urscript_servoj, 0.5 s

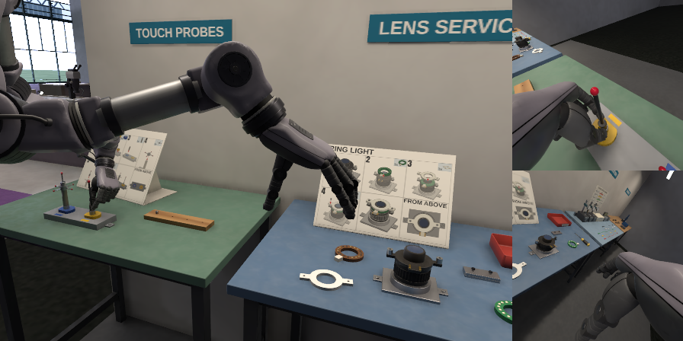R joints 18 18 88 4 -69 25, 585 -427 1204, 7 3 -100, 91 -41 5, 96, tips 15 -12 123, 26 105 124, 5 106 125, -16 106 122, -40 102 103. L joints -15 27 77 67 -77 -73, 185 357 941, -41 -9 -91, -45 89 12, 5, tips 14 -32 124, 22 -61 125, 5 -44 64, -12 -42 57, -27 -39 52. Torso joints 799. Base. Camera 348 -873 1399, 31 91 -28, 95 -32 2
servoj([0.3177, 0.3139, 1.5340, 0.0728, -1.1957, 0.4425]) # right
rq_move(0) # right
set_thumb([0.015, -0.012, 0.123]) # right
set_index([0.026, 0.105, 0.124]) # right
set_middle([0.005, 0.106, 0.125]) # right
set_ring([-0.016, 0.106, 0.122]) # right
set_little([-0.040, 0.102, 0.103]) # right
servoj([-0.2595, 0.4770, 1.3487, 1.1728, -1.3352, -1.2811]) # left
rq_move(241) # left
set_thumb([0.014, -0.032, 0.124]) # left
set_index([0.022, -0.061, 0.125]) # left
set_middle([0.005, -0.044, 0.064]) # left
set_ring([-0.012, -0.042, 0.057]) # left
set_little([-0.027, -0.039, 0.052]) # left
set_torso([0.799])
set_base([0.000, 0.000, 0.0000])

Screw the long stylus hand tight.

servoj([0.3180, 0.3135, 1.5339, 0.0709, -1.1953, 0.4425]) # right
servoj([-0.6274, 0.5233, 1.5699, 1.2977, -0.4976, -0.4581]) # left
rq_move(234) # left
set_thumb([0.015, -0.032, 0.124]) # left
set_index([0.022, -0.063, 0.126]) # left
set_middle([0.005, -0.044, 0.073]) # left
set_ring([-0.012, -0.040, 0.065]) # left
set_little([-0.027, -0.038, 0.059]) # left
set_base([0.000, 0.000, -0.0001])
